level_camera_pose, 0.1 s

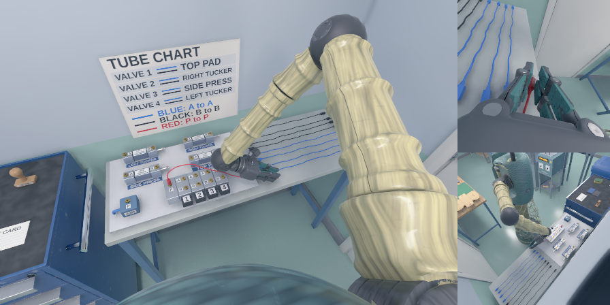R 177 710 539, 87 49 8, 8 3 -100, 14. Base. Head -18 47. Camera 765, 0 73 68, 100 0 0
R544678385587549508508503400014 B500500500 E500500

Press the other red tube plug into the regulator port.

R537669381580560507498514401008
